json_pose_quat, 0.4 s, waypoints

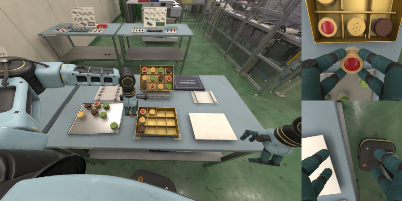R 347 -362 973, 0 0 -100, -100 -8 0, 70, tips 19 -43 131, 19 43 131, -19 43 131, -19 -43 131. L 408 200 949, -9 -1 -100, -97 -23 9, 18, tips 19 18 130, 19 -17 130, -19 -17 130, -19 18 130. Base. Head 15 50. Camera 127 19 1427, 62 17 -77, 26 -97 0
{"right": {"position": [0.347, -0.362, 0.973], "rotation": [0.000, 0.736, -0.677, 0.000], "gripper": 0.070, "thumb": [0.019, -0.043, 0.131], "index": [0.019, 0.043, 0.131], "middle": [-0.019, 0.043, 0.131], "ring": [-0.019, -0.043, 0.131]}, "left": {"position": [0.408, 0.200, 0.949], "rotation": [0.033, 0.785, -0.618, -0.032], "gripper": 0.018, "thumb": [0.019, 0.018, 0.130], "index": [0.019, -0.017, 0.130], "middle": [-0.019, -0.017, 0.130], "ring": [-0.019, 0.018, 0.130]}, "base": [0.000, 0.000, 0.000], "head": [0.259, 0.872]}

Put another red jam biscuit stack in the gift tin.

{"right": {"position": [0.346, -0.362, 0.973], "rotation": [0.000, 0.734, -0.679, 0.001], "thumb": [0.019, -0.043, 0.130]}, "left": {"position": [0.367, 0.093, 0.945], "rotation": [0.040, 0.785, -0.618, -0.035], "gripper": 0.004, "thumb": [0.018, 0.010, 0.128], "index": [0.019, -0.006, 0.126], "middle": [-0.019, -0.004, 0.125], "ring": [-0.019, 0.007, 0.126]}, "head": [0.254, 0.873]}
